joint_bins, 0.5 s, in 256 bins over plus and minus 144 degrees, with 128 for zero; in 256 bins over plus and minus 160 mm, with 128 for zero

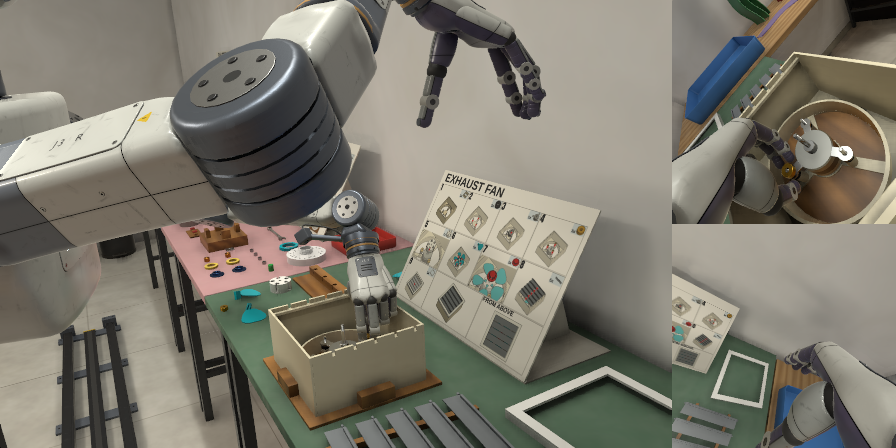R joints 101 29 -66 86 -114 99 -129, 622 -122 1261, 0 0 -100, 100 0 0, 96, tips 15 -12 123, 21 106 124, 4 106 125, -13 107 122, -28 104 102. L joints 49 40 -59 87 92 -69 -61, 527 134 860, 2 -3 -100, 6 100 -3, 22, tips 16 -28 124, 24 -65 125, 6 -65 125, -10 -40 63, -22 -39 58. Torso joints 729. Base. Camera 353 -763 1346, 14 95 -29, 98 -17 -8

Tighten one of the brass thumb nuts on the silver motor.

128 128 128 128 128 128 128 255 128 128 128 128 128 128 128 128 128 128 128 128 128 128 128 114 127 137 145 83 129 188 58 128 128 128 128 128 127 128 128 128 128 128 130 128 128 129 128 128 128 128
